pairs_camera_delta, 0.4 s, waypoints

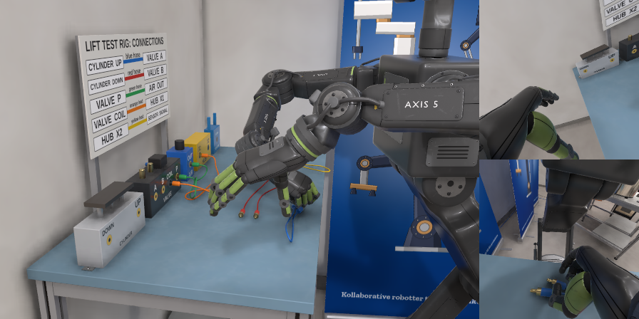R 168 119 1209, 20 76 62, 88 13 -45, 9, tips 18 29 106, 18 64 108, 6 43 74, -10 40 66, -21 39 59. L 20 77 729, -13 87 48, 99 13 3, 96, tips 15 12 123, 21 -106 124, 4 -106 125, -13 -107 122, -28 -104 102. Base. Camera 487, 0 -96 -29

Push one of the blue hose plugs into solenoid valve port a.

R: position x=-14 y=+4 z=-24 rotation rx=+0.0 ry=+0.0 rz=+0.1 thumb thumb_x=+0 thumb_y=+0 thumb_z=+0 index index_x=-1 index_y=+0 index_z=-1 middle middle_x=+0 middle_y=+0 middle_z=+0 ring ring_x=+0 ring_y=+0 ring_z=+0 little little_x=+0 little_y=+0 little_z=+0 | L: position x=+0 y=+0 z=+0 | base forward=+0 left=+0 turn_left=+0.0
